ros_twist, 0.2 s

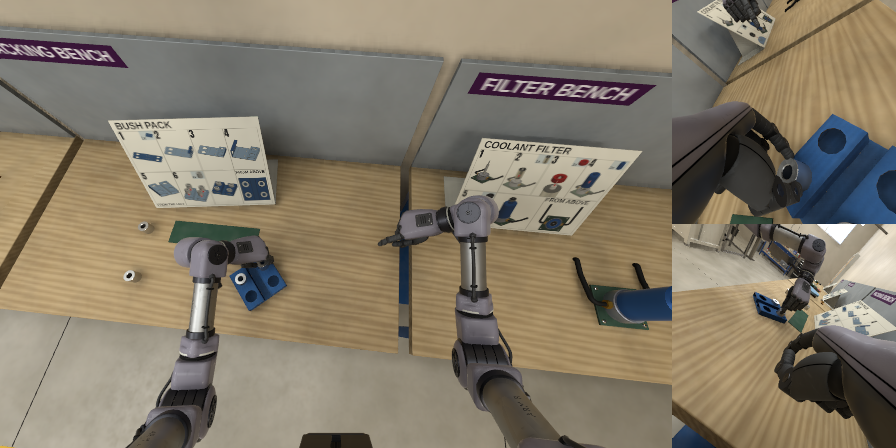R 439 -190 121, 0 18 -98, 0 98 18, 0, tips 33 78 94, 26 110 121, 5 40 64, -11 37 58, -27 36 54. L 393 228 48, -1 0 -100, -34 94 0, 15, tips 15 -24 124, 22 -64 126, 5 -45 63, -12 -43 55, -28 -40 51. Base. Head 0 69. Camera 216 0 831, 36 0 -93, 0 -100 0

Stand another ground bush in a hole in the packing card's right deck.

right_twist: {linear: {x: 0.000, y: 0.000, z: 0.000}, angular: {x: 0.00, y: 0.00, z: 0.00}}
right_gripper: {position: 0.000}
right_thumb: {thumb_x: 0.000, thumb_y: 0.000, thumb_z: 0.000}
right_index: {index_x: 0.000, index_y: 0.000, index_z: 0.000}
right_middle: {middle_x: 0.000, middle_y: 0.000, middle_z: 0.000}
right_ring: {ring_x: 0.000, ring_y: 0.000, ring_z: 0.000}
right_little: {little_x: 0.000, little_y: 0.000, little_z: 0.000}
left_twist: {linear: {x: 0.000, y: 0.000, z: -0.024}, angular: {x: 0.00, y: 0.00, z: 0.00}}
left_gripper: {position: 0.001}
left_thumb: {thumb_x: 0.000, thumb_y: 0.000, thumb_z: 0.000}
left_index: {index_x: 0.000, index_y: 0.000, index_z: 0.000}
left_middle: {middle_x: 0.000, middle_y: 0.000, middle_z: 0.000}
left_ring: {ring_x: 0.000, ring_y: 0.000, ring_z: 0.000}
left_little: {little_x: 0.000, little_y: 0.000, little_z: 0.000}
cmd_vel: {linear: {x: 0.000, y: 0.000}, angular: {z: 0.00}}
head: {pan: 0.00, tilt: 0.00}
